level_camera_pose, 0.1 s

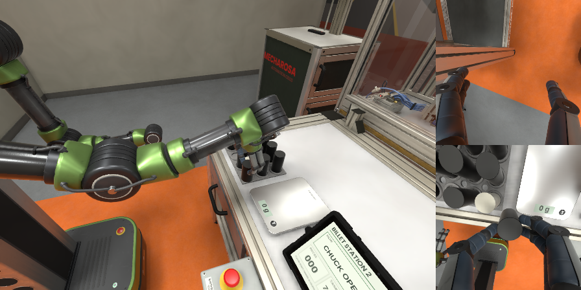R 90 452 448, 8 100 4, 51 0 -86, 32, tips 0 -24 145, 12 25 147, -12 25 146. L -253 732 685, 42 90 9, -87 43 -25, 126, tips 0 75 145, 12 -74 147, -12 -74 147. Camera 1328, -1 63 77, 100 2 0
R522613362508600504551500414032t500500500i500500500m500500500 L437683421542590509413543475126t500500500i500500500m500500500

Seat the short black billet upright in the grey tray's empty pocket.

R522603362508600504551500414017t500511497i500491497m500491497
